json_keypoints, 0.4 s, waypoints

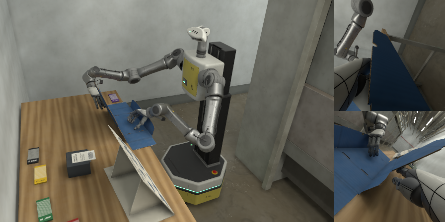R 736 -165 41, 6 27 -96, -12 96 26, 40, tips 30 104 101, 29 155 104, 5 167 110, -19 156 105. L 564 94 19, 64 -4 -76, -6 99 -11, 59, tips 13 -13 133, 25 -88 135, 7 -89 135, -11 -90 132. Base. Camera 1030 1543 1009, -38 -78 -50, -91 41 5
{"right": {"points": [729.0, -197.1, 156.4, 739.7, -193.7, 33.2, 732.3, -136.1, 48.9], "thumb": [30.4, 104.5, 101.3], "index": [29.0, 155.1, 104.5], "middle": [4.8, 166.6, 109.6], "ring": [-19.1, 156.0, 105.4]}, "left": {"points": [486.7, 99.4, 110.5, 561.4, 133.4, 14.4, 566.3, 54.9, 23.1], "thumb": [12.5, -13.2, 133.4], "index": [24.8, -88.2, 135.5], "middle": [6.5, -88.8, 135.2], "ring": [-11.2, -89.6, 131.6]}, "base": [0.0, 0.0, 0.000]}

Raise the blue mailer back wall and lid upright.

{"right": {"points": [745.8, -207.3, 141.7, 755.9, -206.0, 18.4, 750.7, -148.0, 33.3], "thumb": [30.3, 104.5, 101.0], "index": [29.1, 155.0, 104.5], "middle": [4.9, 167.8, 108.4], "ring": [-19.1, 156.1, 105.4]}, "left": {"points": [488.4, 98.8, 101.5, 561.8, 133.0, 5.0, 566.8, 56.5, 12.4], "thumb": [12.5, -15.2, 134.4], "index": [27.8, -87.9, 135.8], "middle": [6.3, -89.1, 135.9], "ring": [-11.2, -89.4, 131.5]}, "base": [0.2, 0.0, 0.000]}
